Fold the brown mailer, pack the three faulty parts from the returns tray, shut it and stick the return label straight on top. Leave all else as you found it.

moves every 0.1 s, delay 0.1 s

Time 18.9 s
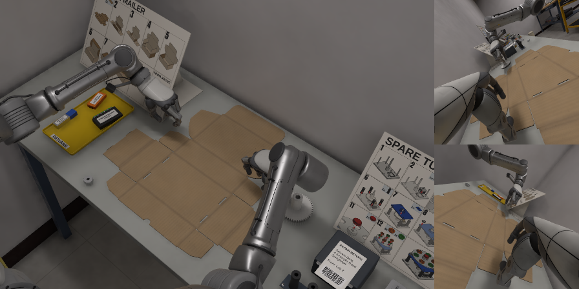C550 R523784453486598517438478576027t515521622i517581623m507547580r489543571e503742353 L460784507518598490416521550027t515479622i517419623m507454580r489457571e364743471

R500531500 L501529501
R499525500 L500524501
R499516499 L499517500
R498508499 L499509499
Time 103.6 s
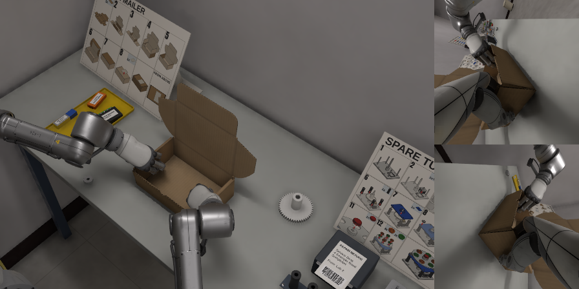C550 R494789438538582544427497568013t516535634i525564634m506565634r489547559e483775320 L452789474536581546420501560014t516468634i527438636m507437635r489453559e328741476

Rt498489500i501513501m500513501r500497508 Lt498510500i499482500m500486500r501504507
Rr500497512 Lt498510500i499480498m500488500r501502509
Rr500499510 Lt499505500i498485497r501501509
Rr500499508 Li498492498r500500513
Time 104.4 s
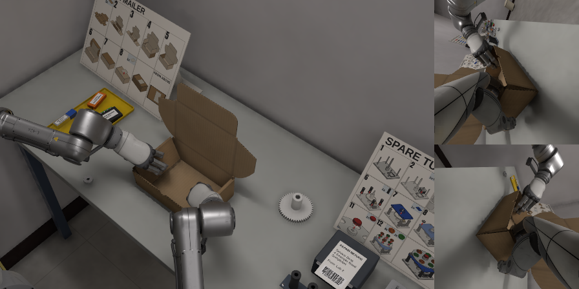C550 R494784438535584542428495570035t514525634i526576635m507577635r489544577e485774321 L451784474534584543419503559038t514476634i525421635m507423635r490456578e328737478

R497464494496503508500r500500495 L494464497491497503500i500503500m500501500r500500495
R496463493495504509500 L495462496489496503500t500497500m500502500r500500493
R499467492496504509500 L492468504490498504500t501491499i499504499m500504499
R505476486497504508500r500500499 L483484522492502506500t500499500i500499500m500499500
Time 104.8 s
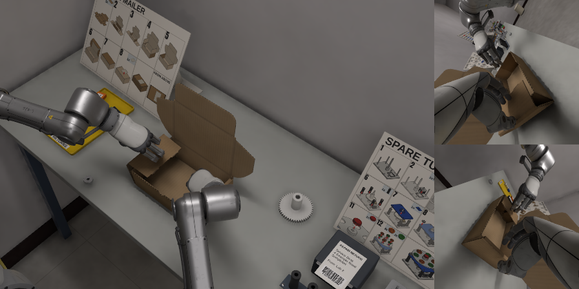C550 R493770435526590535433491574035t514525634i526576635m506577635r489544572e491768326 L448770474528590532417507555032t515473634i525424635m507425635r490456572e327724483

R510484480498504506500e505496492 L474495536493505507500t500502500i500499500m500498500
R511487478499505504500 L470498542493507507500
R510488477499505504500 L469497543493507507500
R511488476499504504500 L470498542494507507500
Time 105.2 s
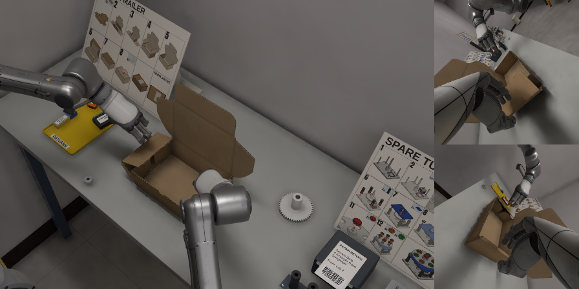C550 R498763424521593531440487579035t514525634i526576635m506577635r489544572e493767320 L434769493520596519422505563035t514475634i525423635m507423635r490456572e321708486

R512488477499504504500 L471499541494507508500
R512489477499504505500 L470500541494507508500
R512490476499504505500 L470500542494507508500
R513492476498504505500e504497486 L469500542494507508500
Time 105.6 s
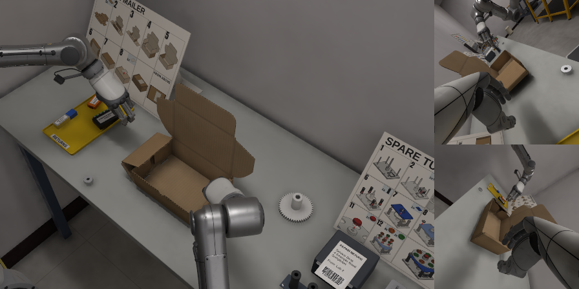C550 R503758414516594529446484583035t514525634i526576635m506577635r489544572e496764312 L421769511512599508429503570035t514475634i525423635m507423635r490456572e322707486

R513494476498503506500e503497487 L470500541494508508500
R513494476498503506500 L470500542494508508500
R511494479499503505500 L474500534495506507500
R506497488499501503500 L486500517
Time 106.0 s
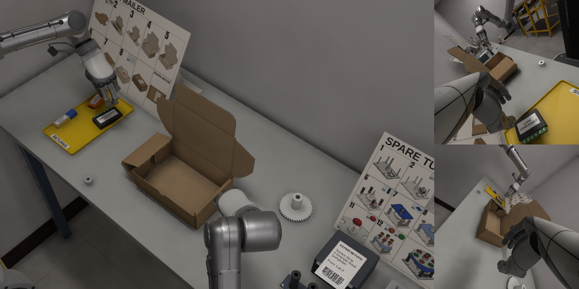C550 R508756405510596526451481585035t514525634i526576635m506577635r489544572e497763306 L409769527504600498436504577036t514475634i525423635m507423635r490456572e333707487

hold
hold
R499499500
L499499499500500501500
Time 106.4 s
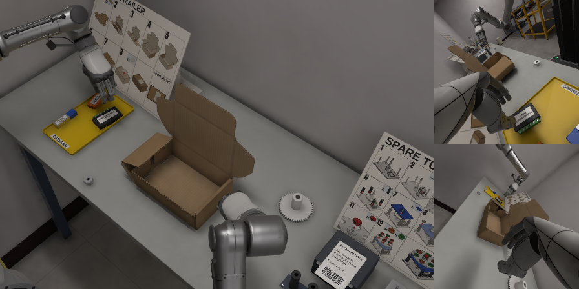C550 R508756405509596526451482585035t514525634i526576635m506577635r489544572e497763305 L409769527502600499436503577036t514475634i525423635m507423635r490456572e335707487

R499500500 L500499498t500502500i500499500m500499500
R492505513501497497500 L508498486497498496500t499505500i500495500m500495500
R484511529502494493500 L518497470494495490500t499508500i500492500m500492500
R478514538502493491500e493508531 L523496463492493488500t498510500i500490500m500490500e481509497
